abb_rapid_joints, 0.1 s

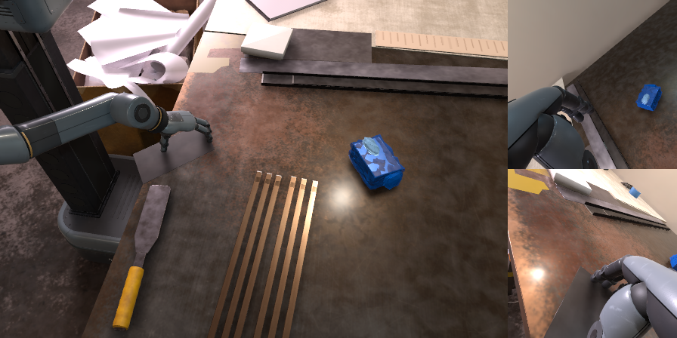R joints -1 55 -57 121 9 -37 34, 370 -110 14, -2 6 -100, 78 63 2, 96, tips 17 -13 122, 29 106 123, 6 112 124, -18 107 121. L joints 88 61 -56 119 73 -94 75, 550 64 503, 0 0 -100, -100 0 0, 96, tips 17 13 122, 29 -106 123, 6 -107 125, -18 -107 121. Torso joints 735. Camera 687 -806 868, -10 59 -80, 99 17 -1
T_ROB_R: MoveAbsJ [-1.1,55.2,-56.7,121.3,8.9,-36.9,33.9], vmax, fine, tool0;
T_ROB_R: g_MoveTo 96.0;
T_ROB_R: Set_thumb [17.1,-13.2,121.7];
T_ROB_R: Set_index [29.1,106.0,123.5];
T_ROB_R: Set_middle [5.6,112.1,123.9];
T_ROB_R: Set_ring [-18.0,106.8,121.1];
T_ROB_L: MoveAbsJ [88.4,60.9,-55.9,119.4,73.1,-94.1,75.5], vmax, fine, tool0;
T_ROB_L: g_MoveTo 96.0;
T_ROB_L: Set_thumb [16.8,12.6,122.0];
T_ROB_L: Set_index [29.1,-106.0,123.5];
T_ROB_L: Set_middle [5.6,-106.9,124.6];
T_ROB_L: Set_ring [-18.0,-107.0,121.0];
Set_torso [735.1];

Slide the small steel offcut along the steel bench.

T_ROB_R: MoveAbsJ [-2.4,55.9,-56.3,121.4,8.4,-36.7,34.4], vmax, fine, tool0;
T_ROB_R: g_MoveTo 90.9;
T_ROB_R: Set_thumb [16.8,-12.6,122.0];
T_ROB_R: Set_index [29.1,105.9,123.5];
T_ROB_R: Set_middle [5.6,102.0,125.9];
T_ROB_L: MoveAbsJ [88.5,60.7,-56.0,119.2,73.1,-94.1,75.4], vmax, fine, tool0;
